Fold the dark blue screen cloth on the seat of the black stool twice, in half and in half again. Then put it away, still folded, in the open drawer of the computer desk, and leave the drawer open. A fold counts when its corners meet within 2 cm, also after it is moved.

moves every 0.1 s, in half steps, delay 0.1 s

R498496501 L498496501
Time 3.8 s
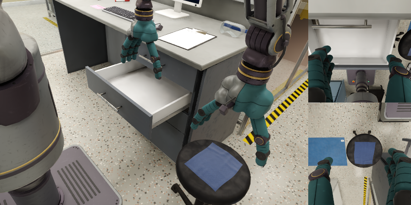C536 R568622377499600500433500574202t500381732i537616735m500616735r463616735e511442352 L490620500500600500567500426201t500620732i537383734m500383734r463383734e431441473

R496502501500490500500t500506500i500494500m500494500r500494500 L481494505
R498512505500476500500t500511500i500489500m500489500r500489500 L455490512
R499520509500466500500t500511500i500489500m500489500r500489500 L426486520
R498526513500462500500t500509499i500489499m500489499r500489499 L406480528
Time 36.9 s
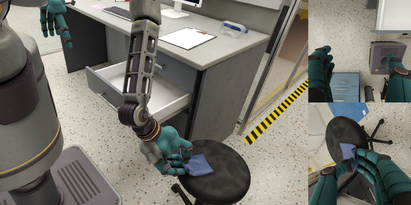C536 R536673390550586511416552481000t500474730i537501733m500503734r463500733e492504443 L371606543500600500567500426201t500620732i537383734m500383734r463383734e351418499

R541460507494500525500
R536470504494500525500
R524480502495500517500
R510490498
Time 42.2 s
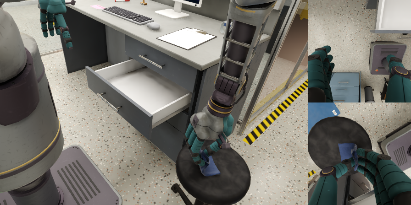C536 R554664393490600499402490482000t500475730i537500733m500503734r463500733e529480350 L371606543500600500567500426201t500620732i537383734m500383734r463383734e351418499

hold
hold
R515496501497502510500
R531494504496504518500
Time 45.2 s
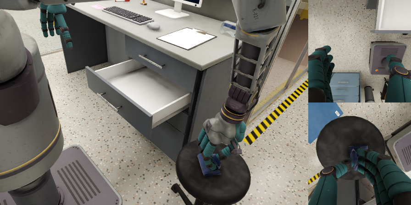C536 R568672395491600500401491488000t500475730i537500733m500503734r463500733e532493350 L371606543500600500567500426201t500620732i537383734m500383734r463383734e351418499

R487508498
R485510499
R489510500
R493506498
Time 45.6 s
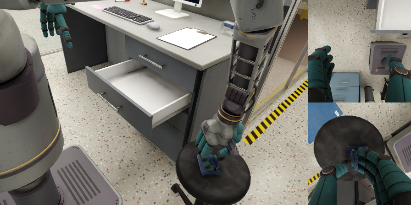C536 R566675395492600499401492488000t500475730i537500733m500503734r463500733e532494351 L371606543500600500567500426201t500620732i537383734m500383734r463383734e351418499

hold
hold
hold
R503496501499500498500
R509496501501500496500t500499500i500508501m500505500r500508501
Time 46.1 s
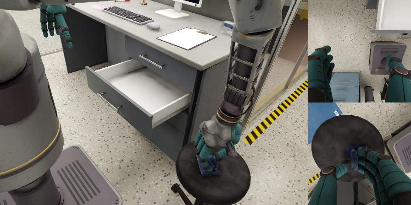C536 R566675394492600499401492488000t500475730i537500733m500503734r463500733e532494352 L371606543500600500567500426201t500620732i537383734m500383734r463383734e351418499

R519496506500500494500t500494501i500521502m500519501r500521502
R529494511502500493500t500490502i500528502m500524501r500523501
R536492517501500491500i500524501m500524501r500521501
R536488517501500491500r500515500
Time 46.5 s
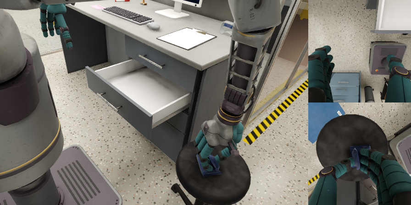C536 R571675396496600500401496488026t500468731i537523734m500522734r463520734e532494354 L371606543500600500567500426201t500620732i537383734m500383734r463383734e351418499

R525476516502500493500
R515458512r500505500
R497442510
R476436509
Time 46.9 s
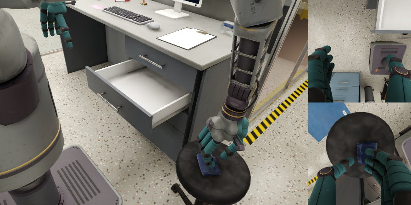C536 R576671399500600500401500488039t500465732i537532735m500533735r463532734e532491355 L371606543500600500567500426201t500620732i537383734m500383734r463383734e351418499

R453442506
R440452505
R434472500
R440486498
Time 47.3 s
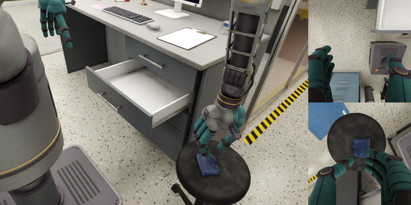C536 R566658401501600501401501488040t500465732i537533735m500533735r463533734e527474357 L371606543500600500567500426201t500620732i537383734m500383734r463383734e351418499

R463496497
R487496498
hold
hold
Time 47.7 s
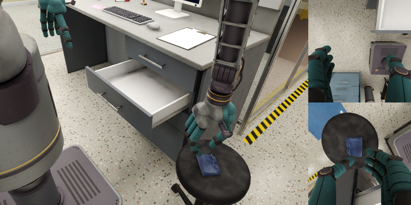C536 R560658400501600500401501488040t500465732i537533735m500533735r463533734e526472358 L371606543500600500567500426201t500620732i537383734m500383734r463383734e351418499

hold
hold
R498520490499500503500
R497544480498500507500
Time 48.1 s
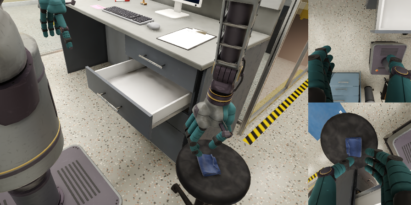C536 R560658400500600500401500488040t500465732i537533735m500533735r463533734e527474358 L371606543500600500567500426201t500620732i537383734m500383734r463383734e351418499

R494564472499500509500
R497566474501500508500
R495560481500500506500
R498548490500500506500
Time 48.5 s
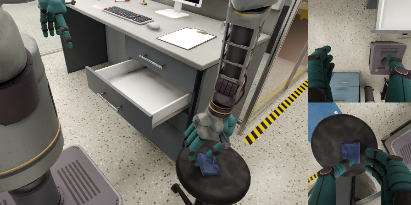C536 R559672395492600499401492488040t500465732i537533735m500533735r463533734e531489353 L371606543500600500567500426201t500620732i537383734m500383734r463383734e351418499

R499532496
R497520499
R482508498
R466502495
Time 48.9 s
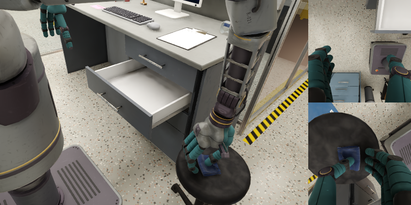C536 R559678394490600499401490488039t500466731i537533735m500533735r463533734e532494353 L371606543500600500567500426201t500620732i537383734m500383734r463383734e351418499

R452502492t500498501
R444502493
R438502493
R440502492t500497501
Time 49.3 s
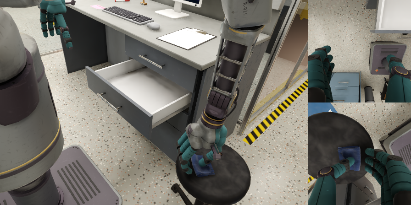C536 R549678393492600499401492488039t500466731i537533735m500533735r463533734e531488357 L371606543500600500567500426201t500620732i537383734m500383734r463383734e351418499

R447502494
R457502494
R470506494498500501500
R479506495499498496500t500498502
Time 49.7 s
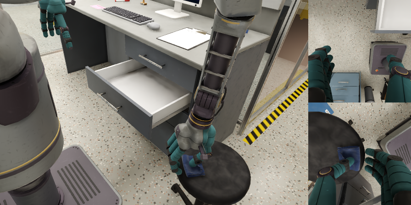C536 R540678392492600500401492488040t500465731i537533735m500533735r463533734e530485364 L371606543500600500567500426201t500620732i537383734m500383734r463383734e351418499

R480506499500498494500t500497502e490492561
R475512501500500494500e484500591
R474514499499500492500e476506615
R480510497499498492500e464510630
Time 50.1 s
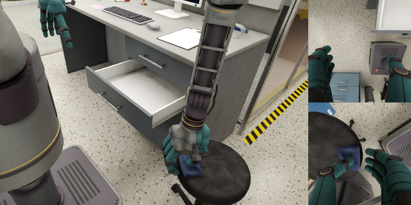C536 R537679392499600501401500488040t500464732i537533735m500533735r463533734e525481384 L371606543500600500567500426201t500620732i537383734m500383734r463383734e352418499

R473514497499498492500e454524642
R473514497497500491500e444536644
R481512494497500491500t500499501e439542633
R484512497498500490500e444544605
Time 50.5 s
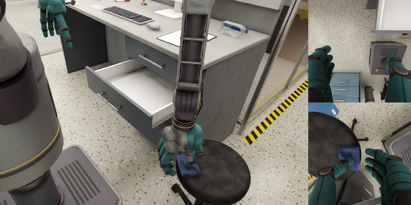C536 R535679392507600503401508488042t500463732i537533735m500533735r463533734e516484409 L371606543500600500567500426201t500620732i537383734m500383734r463383734e352418499

R483512495498500488500t500501500e447546589
R475514496500500481500e434564598
R473516495501500474500e418584608
R478518493501500468500t500503500e407598608
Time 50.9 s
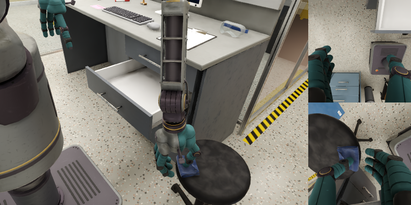C536 R532681392521598504403522489043t500462733i537533735m500533735r463533734e498498437 L371606543500600500567500426201t500620732i537383734m500383734r463383734e351418499

R490518495501498468500e407608591
R494516496503498467500t500503499e408610576
R497516497503500467500t500503499e411610560
R499514496502500465500t500503499e413606548
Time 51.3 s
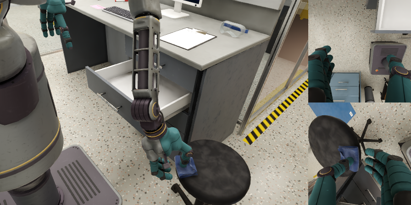C536 R531683391542591506410542488041t500463732i537533735m500533735r463533734e484514450 L371606544500600500567500426201t500620732i537383734m500383734r463383734e352418499

R499514496502500465500e414606538
R499514498505500466500e420604525
R500514500505500466500t500502500e445592507
R502514499505500466500e475580490
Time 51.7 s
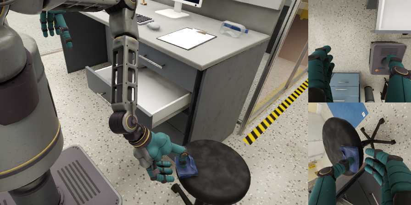C536 R531686391565576509425565490040t500465732i537533735m500533735r463533734e465540458 L371606543500600500567500426201t500620732i537383734m500383734r463383734e352418499

R501512497504500469500e495570481
R501508497503498480500e503546484
R501502497
hold
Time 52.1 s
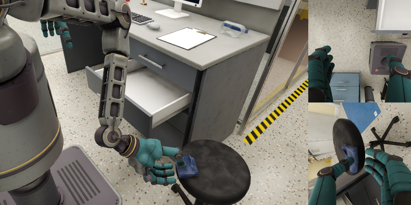C536 R532688391578562510439579491040t500464732i537533735m500533735r463533734e464550455 L371606543500600500567500426201t500620732i537383734m500383734r463383734e351418499

R502498499501500502500
Rt500504500i500497500m500497500r500498500
R500500500t500506500i500495500m500494500r500496500e513494495
Rt500501500i500495500e523490492
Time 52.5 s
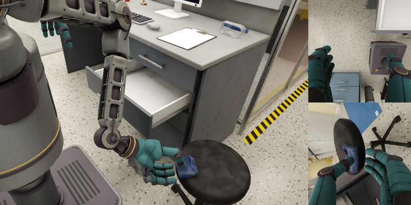C536 R532687391578562511439579492038t500465732i537531735m500532735r463532734e465550455 L371606543500600500567500426201t500620732i537383734m500383734r463383734e352418499

Ri500495500m500494500r500496501
Rt500500499i500495500m500494500r500496500
Ri500495500m500494500r500495500
Ri500495500m500494500r500495500
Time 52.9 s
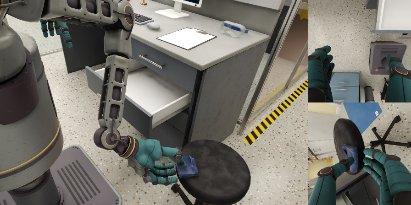C536 R532688391578562510439579492031t500464732i537525735m500524735r463527735e467549454 L371606543500600500567500426201t500620732i537383734m500383734r463383734e352418500

Rt500501500i500495500m500494500r500495500
Ri500495500m500494500r500495500
Ri500495500m500494500r500495500
Rt500501500i500495500m500494500r500495500
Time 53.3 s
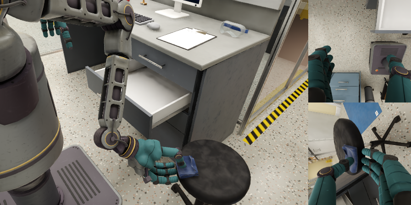C536 R532688391578562511439579492025t500464732i537519735m500517735r463521735e467549454 L371606543500600500567500426201t500620732i537383734m500383734r463383734e352418499

Ri500495500m500499500r500495500
Ri500495500r500495500
Ri500495500m500500499r500495500
Ri500495500r500495500
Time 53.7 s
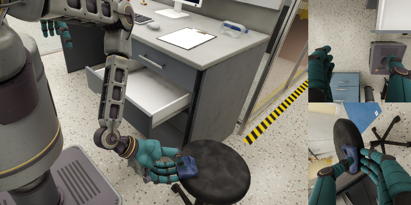C536 R532688391578562510438578492023t500463732i537513735m500515735r463515735e467549454 L371606543500600500567500426201t500620732i537383734m500383734r463383734e352418499

Rt500503499i500499499m500498499r500499499
Rt500507498i500498498m500496499r500498498
Rr500499499
hold
Ri500499500
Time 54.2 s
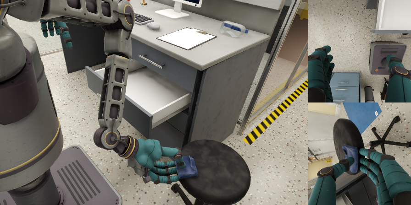C536 R532687391578562510438578492018t500466731i537511734m500512734r463513734e467549454 L371606543500600500567500426201t500620732i537383734m500383734r463383734e352418500

Rt500504499
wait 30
Re517494494
R503500501e528492488
Re521492493
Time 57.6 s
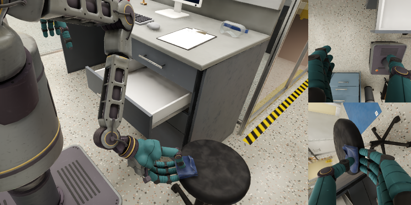C536 R532687391578562510439578491018t500466731i537511734m500512734r463513734e469548453 L371606543500600500567500426201t500620732i537383734m500383734r463383734e352418499

R503498501501500502500
R502498499499500504500
R500496500499500509500
R500496500500500511500
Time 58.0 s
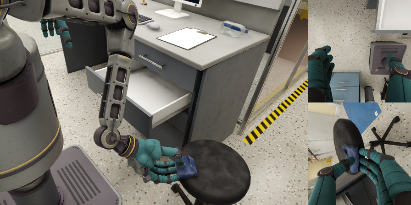C536 R532687391577563510438578491017t500466731i537510734m500512734r463512734e470547452 L371606543500600500567500426201t500620732i537383734m500383734r463383734e352418499

R500496500498500513500t500504499i500499500m500499500r500499500
R500494500498500513500t500498501i500500501m500500501r500499501
R500494500498500513500i500497501m500497501r500497501
R500494500500500513500i500496501m500496501r500496501
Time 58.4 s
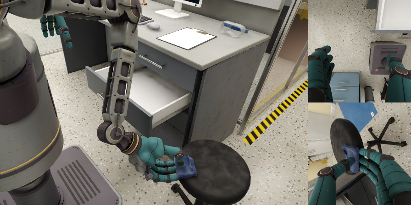C536 R531687391571569509431572490017t500466731i537510734m500511734r463512734e474539453 L371606543500600500567500426201t500620732i537383734m500383734r463383734e352418499

R499494498500500513500i500495500m500495500r500495500
R499494498498500513500t500502499i500499499m500499499r500499499
R500494500498500511500t500506499i500498499m500498499r500498499
R500494500500500511500t500510497i500497498m500497498r500497498
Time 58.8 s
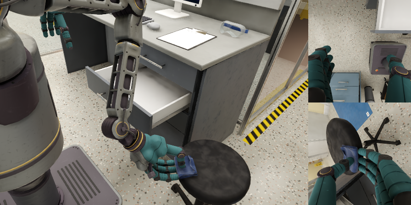C536 R531686391565575509425566490014t500465732i537506734m500507734r463508734e478533452 L371606543500600500567500426201t500620732i537383734m500383734r463383734e351418499

R502492499500500511500t500510498m500496499r500496499
R503492497i500497499m500497499r500497499
R504494499t500505499
R502496499t500504499i500498500m500498500r500498500
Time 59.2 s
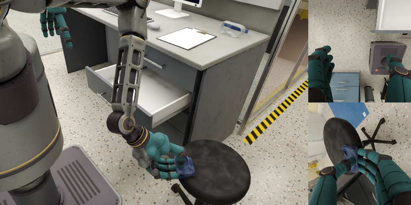C536 R531685391561579508422562490003t500473730i537503733m500504733r463504733e480528451 L371606543500600500567500426201t500620732i537383734m500383734r463383734e351418499

R502494499t500504499i500498500
R504494499i500498500m500497499r500498500
R504494499t500504499m500496499r500498499
R499494498
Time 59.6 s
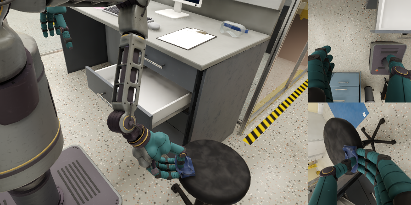C536 R531684391561579508422561490001t500474730i537501733m500504734r463502733e480527451 L371606543500600500567500426201t500620732i537383734m500383734r463383734e351418499

R495492498
Rr500499500
R499496498t500504499
hold
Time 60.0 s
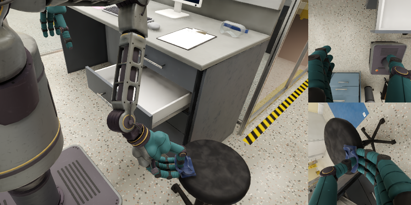C536 R531683391561579508422561490001t500475730i537501733m500504734r463501733e480527452 L371606543500600500567500426201t500620732i537383734m500383734r463383734e351418499

Rr500499500
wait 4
R501498497
hold
hold
R499498498
R504488499e504490499
R513470500e508472497
R524450502499500503500e517440494
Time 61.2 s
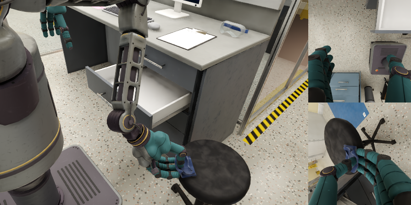C536 R531682391561579508422562490001t500475730i537501733m500504734r463500733e481524451 L371606543500600500567500426201t500620732i537383734m500383734r463383734e352418500

R529434502498500511500
R530418506498500518500e517374488
R524404508499504520500e482368504
R515404512499508522500e460372512
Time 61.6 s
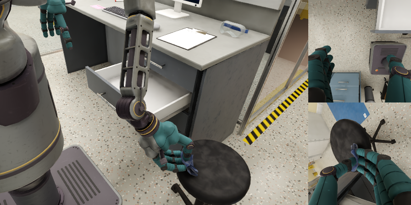C536 R537667392554584507417555489001t500475730i537500733m500504734r463500733e483500450 L371606543500600500567500426201t500620732i537383734m500383734r463383734e351418499

R506410517499512520500e455378506
R502430512497512514500e462404501
R502466506e479456501
R502492499e492496503
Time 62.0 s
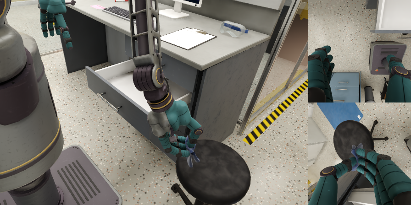C536 R537652395544590503410544495001t500475730i537500733m500504735r463500733e477482450 L371607543500600500567500426201t500620732i537383734m500383734r463383734e351418499

Re496508506
hold
R499496498
hold
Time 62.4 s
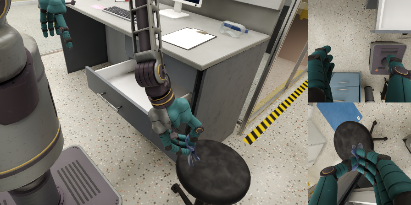C536 R538651395544590502410544495001t500475730i537500733m500504735r463500733e476481450 L371606543500600500567500426201t500620732i537383734m500383734r463383734e351418499

hold
hold
hold
hold
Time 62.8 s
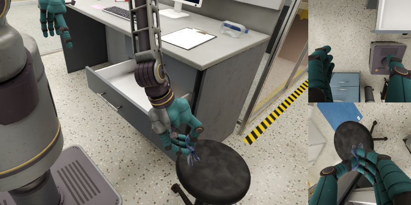C536 R538651395544590502410544495001t500475730i537500733m500504735r463500733e476481450 L371606543500600500567500426201t500620732i537383734m500383734r463383734e351418499

hold
hold
hold
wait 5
R496480518500506500500
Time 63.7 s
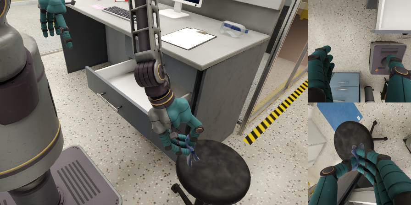C536 R538651395544590502410544495001t500475730i537500733m500504735r463500733e476481450 L371606543500600500567500426201t500620732i537383734m500383734r463383734e351418499

R492462541500512500500
R487444564499516498500
R484436574499516498500
R482434581499516498500
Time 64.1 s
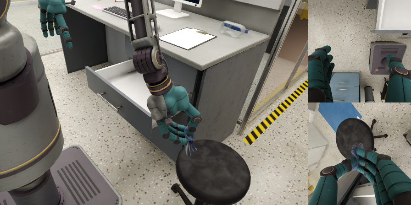C536 R535641407545589498411545504001t500475730i537500733m500504735r463500733e463467452 L371606543500600500567500426201t500620732i537383734m500383734r463383734e352418499

R481440583499514498500
R478450587501514497500
R475458590501516497500
R472468593499516498500
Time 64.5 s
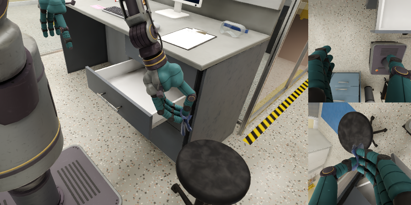C536 R531631423545589493412546513001t500475730i537500733m500504735r463500733e449456452 L371606543500600500567500426201t500620732i537383734m500383734r463383734e352418499

R469476596499514498500
R465486598501514497500
R464492596501514497500
R464496596501514497500
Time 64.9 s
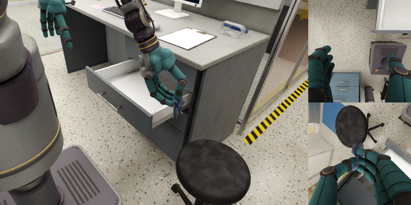C536 R524627446545588487415547524001t500475730i537500733m500504735r463500733e428454456 L371606543500600500567500426201t500620732i537383734m500383734r463383734e352418499

R464498594499514498500
R462500595501514496500
R462504595499514492500e418564532
R461514593498512490500
